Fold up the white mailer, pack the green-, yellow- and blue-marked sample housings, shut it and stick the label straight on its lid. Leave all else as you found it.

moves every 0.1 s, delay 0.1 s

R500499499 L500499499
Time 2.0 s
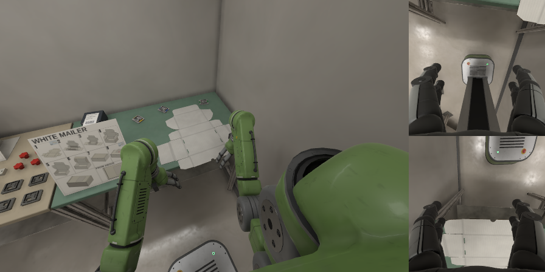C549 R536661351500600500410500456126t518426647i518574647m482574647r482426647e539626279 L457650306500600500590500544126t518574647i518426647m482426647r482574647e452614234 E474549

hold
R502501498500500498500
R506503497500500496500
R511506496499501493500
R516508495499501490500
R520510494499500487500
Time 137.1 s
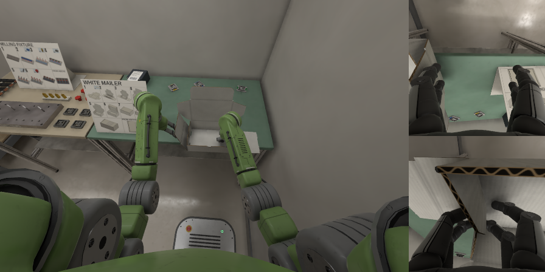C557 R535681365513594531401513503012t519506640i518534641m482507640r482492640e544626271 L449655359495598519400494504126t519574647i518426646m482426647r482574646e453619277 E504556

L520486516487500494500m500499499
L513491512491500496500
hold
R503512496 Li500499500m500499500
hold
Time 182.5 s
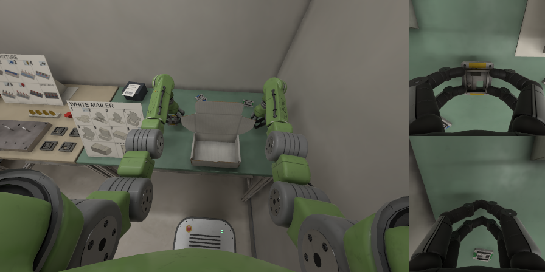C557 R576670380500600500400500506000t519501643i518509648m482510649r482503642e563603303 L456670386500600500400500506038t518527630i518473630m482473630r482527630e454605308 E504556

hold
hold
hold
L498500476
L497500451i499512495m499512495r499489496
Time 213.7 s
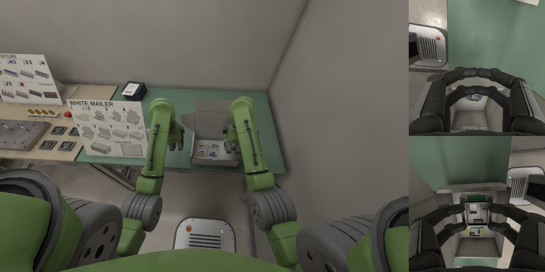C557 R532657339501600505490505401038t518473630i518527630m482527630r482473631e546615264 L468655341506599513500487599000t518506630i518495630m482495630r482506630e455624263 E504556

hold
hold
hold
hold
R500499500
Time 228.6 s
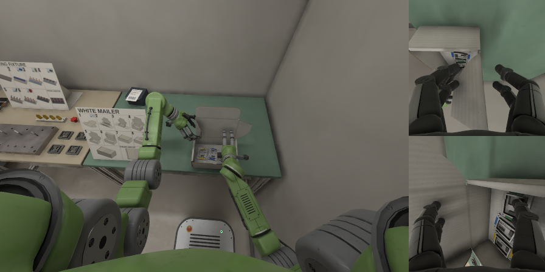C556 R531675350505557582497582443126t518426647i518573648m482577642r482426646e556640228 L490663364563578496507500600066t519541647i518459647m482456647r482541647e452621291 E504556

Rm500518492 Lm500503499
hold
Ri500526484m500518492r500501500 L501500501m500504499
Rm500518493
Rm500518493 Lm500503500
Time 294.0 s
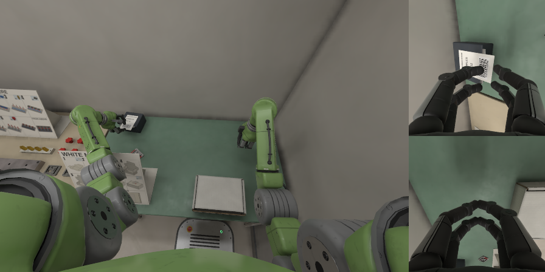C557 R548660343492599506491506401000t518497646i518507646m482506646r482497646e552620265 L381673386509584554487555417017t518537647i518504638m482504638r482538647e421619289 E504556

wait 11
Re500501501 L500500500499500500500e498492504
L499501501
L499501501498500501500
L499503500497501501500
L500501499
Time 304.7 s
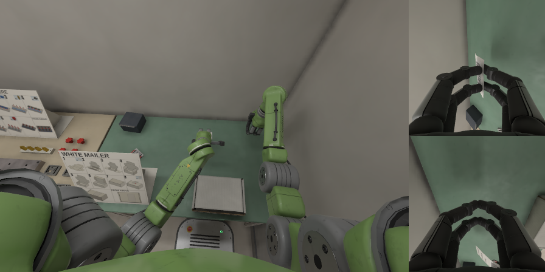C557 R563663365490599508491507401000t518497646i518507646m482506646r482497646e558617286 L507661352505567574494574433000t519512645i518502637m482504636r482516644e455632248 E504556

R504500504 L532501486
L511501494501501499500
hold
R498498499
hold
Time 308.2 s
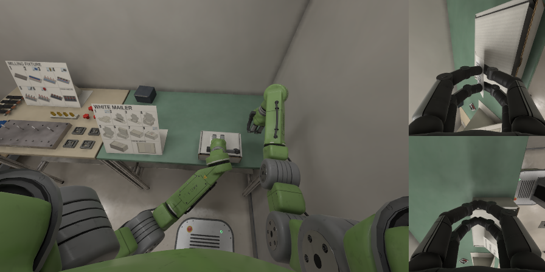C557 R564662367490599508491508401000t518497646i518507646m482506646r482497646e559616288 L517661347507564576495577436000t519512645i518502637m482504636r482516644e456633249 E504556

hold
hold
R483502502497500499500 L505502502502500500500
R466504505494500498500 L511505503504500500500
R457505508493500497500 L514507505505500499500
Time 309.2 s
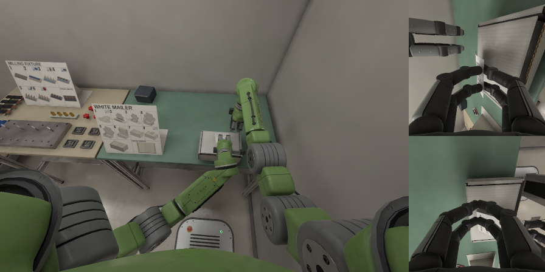C557 R538667372497600491491490401000t518497646i518507646m482506646r482497646e545606302 L526666352507556583495583444000t519512645i518502637m482504636r482516644e462635252 E504556

R476501503496500498500 L507505501
R491499500
hold
hold
hold
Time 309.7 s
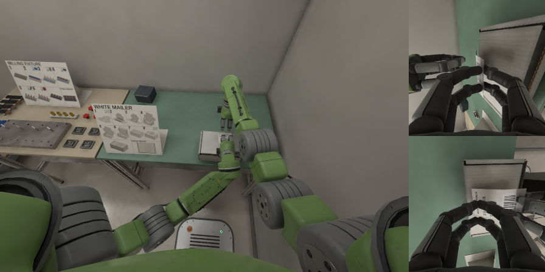C557 R530667373499599486491486401000t518497646i518507646m482506646r482497646e541602306 L529668353507553584495585447000t519512645i518501637m482504636r482516644e463636252 E504556

hold
R500500499
R501500498
R501499498 L500499499
hold
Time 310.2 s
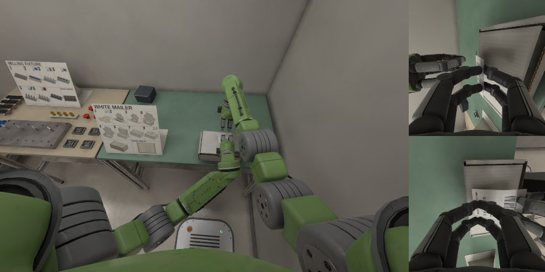C557 R530668373499599486491486401000t518497646i518507646m482506646r482497646e542602305 L529668353507553584495585447000t519512645i518501637m482504636r482516644e463636253 E504556

hold
hold
R500503497 L499503497500502502500
R500507496 L498506495501503504500
R500509495 L498509494501503503500
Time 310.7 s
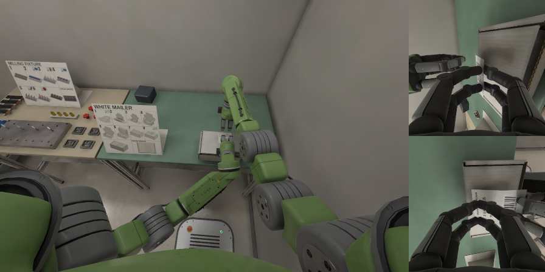C557 R530669373499599486491486401000t518497646i518507646m482506646r482497646e542603305 L529669352508553584492585448000t519512645i518501637m482504636r482516644e462636252 E504556

R499508495 L499510495500502502500
R499509495 L499510496
R500509496 L500509497
R500508496 L500509497
R500508496 L500509497
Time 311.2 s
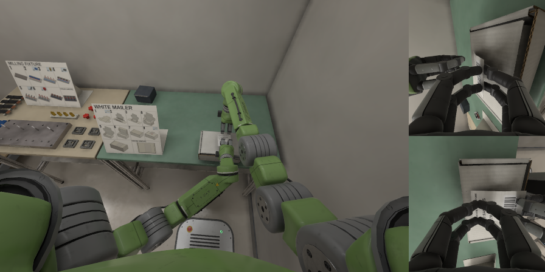C557 R530674371499599486491486401000t518497646i518507646m482506646r482497646e542606304 L528674351508553584489585448000t519512645i518501637m482504636r482516644e461637251 E504556

R499511496
R499514497
R500514497
R500513498
R500511499
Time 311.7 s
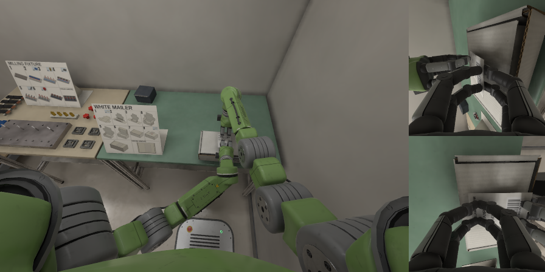C557 R530681370499599486491486401000t518497646i518507646m482506646r482497646e542609303 L528676350508553584489585448000t519512645i518501637m482504636r482516644e461637251 E504556

R499509498
R499506498
hold
R500505497r500534475
hold
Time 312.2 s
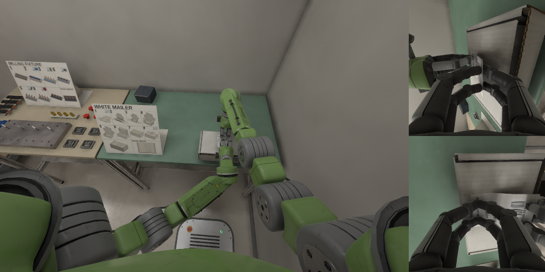C557 R530682371499599486491486401000t518498645i518507646m482507646r482497645e541609304 L528676351508553584489585448000t519512645i518501638m482504637r482516644e461637252 E504556

hold
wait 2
R499500491 Lt500495498i500503498m500502499r500498499
R499496486 Lt501500500i500501500m500501500r500499500
R499501488m500465476 Lt500499500i500501500m500501500r500499500
R499507495 Lt500499500i500501500m500501500r500499500
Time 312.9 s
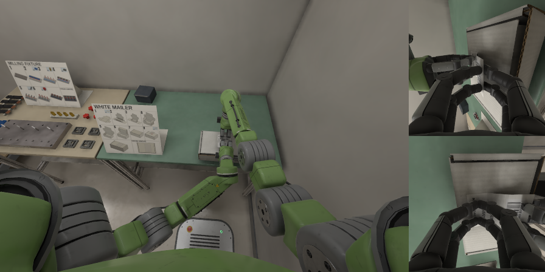C557 R530681367499599486491486401000t518498645i518507646m482506646r482497646e542612300 L528676350508553584489585448000t519513646i518501638m482504637r482516644e461637251 E504556

R499507498 Li500500499m500500499r500499500
Lt500499499i500500499m500500499r500499499
Lt500498499
Li500501500m500501500
Lt500498499r500498499
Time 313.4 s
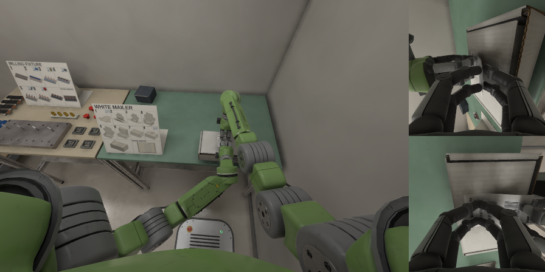C557 R530682368499599486491486401000t519498645i518507646m482507646r482498645e542612301 L528676351508553584489585448000t519513646i518500638m482503637r482517644e461637252 E504556

Lt500497499i500502500
hold
Lt500497498
Li500502499
Lt499496498m500501499r500497499
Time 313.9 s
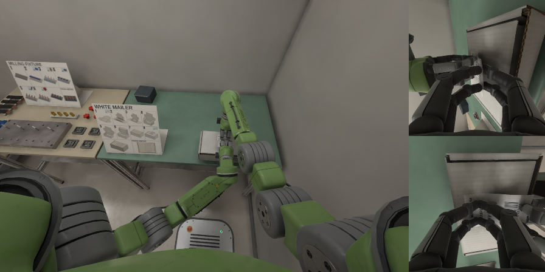C557 R530682368499599486491486401000t519498645i518507646m482507646r482498645e542611301 L528676351508553584489585448000t519514646i518501638m482503637r482517644e461637252 E504556

hold
hold
Lt501500500i500491505m500491505r500501500
hold
L499500499i500491505m500491505
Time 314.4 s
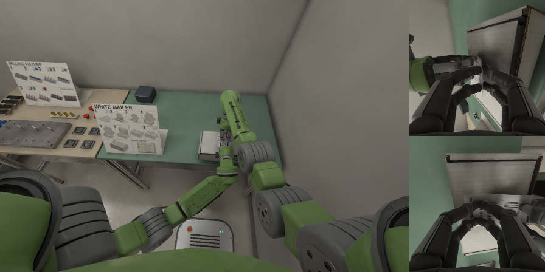C557 R530682368499599486491486401000t519498645i518507646m482507646r482498645e542611301 L528676351508553584489585448000t519513645i518497640m482500639r482516644e461637252 E504556

Li500492504m500492504r500499500
Li500495502m500495503r500499500
Lt499500500i500498501
hold
hold
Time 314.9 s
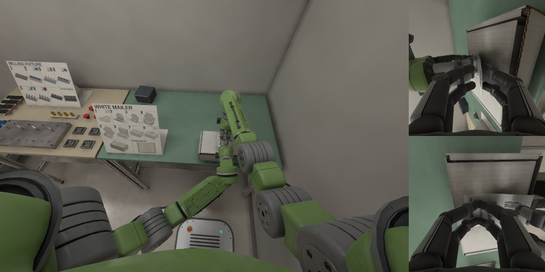C557 R530682368499599486491486401000t519498645i518507646m482507646r482498645e542611302 L528676351508553584489585448009t519514646i518488645m482490644r482517644e461637252 E504556

hold
L499500497
L499500495
Rt500523485 L499499493
L499498492
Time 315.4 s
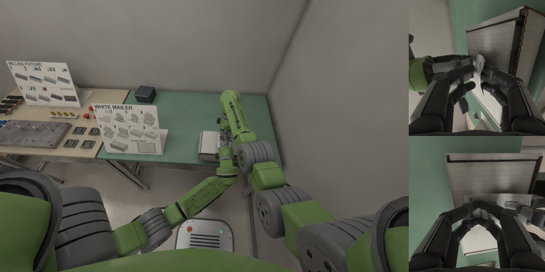C557 R530682368499599486491486401000t519498645i518507646m482507646r482498645e541611301 L528676350508553584489585448010t519515646i518489645m482490644r482517645e461637251 E504556

L498498489
L498498487
R500507496 L499498486
L499499485
L499499484500500500500
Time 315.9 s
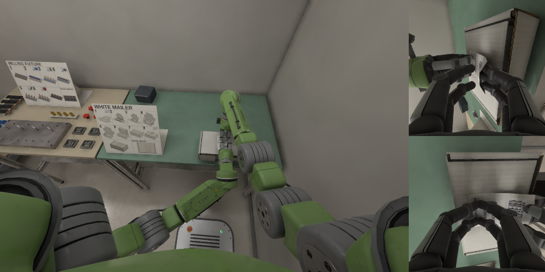C557 R530682368499599486491486401000t519498645i518508646m482507646r482498645e542612301 L528676346508553585490585448011t518516647i518489645m482490644r482518645e458637249 E504556

L499498486
L500498490
hold
R500500500 L500500502500500500500m500499502
L500501504i500500501
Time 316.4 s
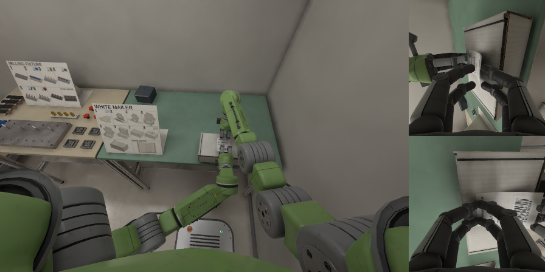C557 R530682368499599486491486401000t519498645i518507646m482507646r482497645e542611302 L527676342508553585490585448009t519514646i518489645m482490644r482516644e457637249 E504556

hold
Li500500501
hold
L500499497
L499499492m500499500
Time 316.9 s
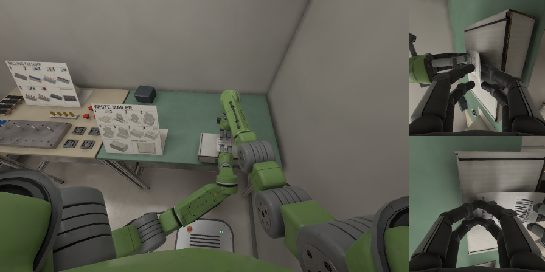C557 R530682368499599486491486401000t519498645i518507646m482507646r482497645e542611301 L527676342508553585490585448009t519514646i518488646m482489646r482516644e457637248 E504556

L499499488
L499500486
L496499486
L488495483
L480491481
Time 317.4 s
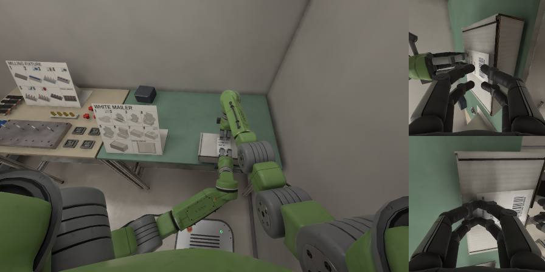C557 R530682368499599486491486401000t519498645i518507646m482507646r482497645e542611301 L526675336508553585490585448009t519514646i518488646m482488646r482516644e452637245 E504556

L474489481
L470488484
L462484487
L455482491
L452482494
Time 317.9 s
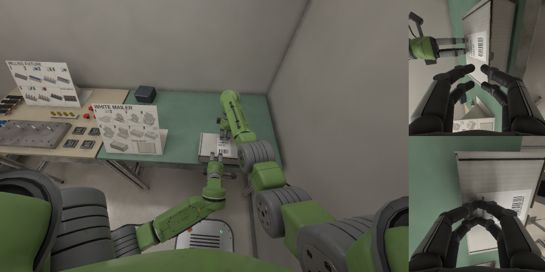C557 R530682368499599486491486401000t519498645i518507646m482507646r482497645e542611301 L510669328508553584490585448009t519514646i518488646m482488646r482516644e435633235 E504556

L458484495e474491473
Re500501500 L475490497e486498483
hold
R501500499
hold
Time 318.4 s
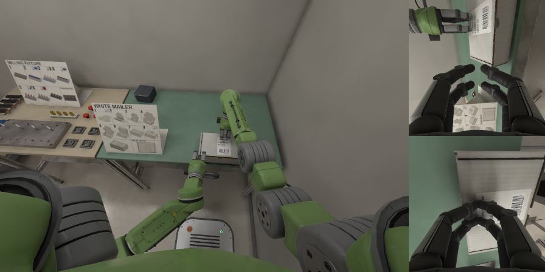C557 R530681368499599486491486401000t519498645i518507646m482507646r482497645e542611301 L496662327508553585490585448009t519514646i518488646m482488646r482516644e429630228 E504556

hold
hold
L501501498
hold
hold
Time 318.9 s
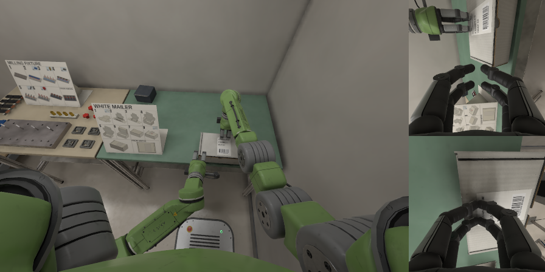C557 R530681368499599486491486401000t519498645i518507646m482507646r482497645e542611301 L496663326508553585490585448009t519514646i518488646m482488646r482516644e429630228 E504556

hold
R498497488505499500500
R497495479510498499500
R498500481508499499500
R499507491
